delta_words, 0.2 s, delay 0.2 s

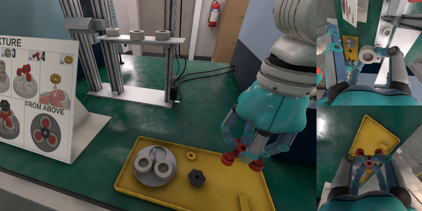R 158 210 158, -1 100 0, -49 -1 -87, 17, tips 0 -14 121, 14 0 121, 0 16 123, -16 0 123. L -141 -106 387, 4 100 3, -61 0 79, 34, tips 0 23 122, 85 0 118, 0 -24 122, -84 0 118. Base. Head 12 36. Camera 331, 0 59 81, 100 0 0

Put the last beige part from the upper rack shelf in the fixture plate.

R left 1 up 4 away 1 tipaway 0 close 15t500526479i465500469m500461465r539500463 L right 7 down 16 near 49 cw 18 close 15t500471482i496500502m500541470r505500503
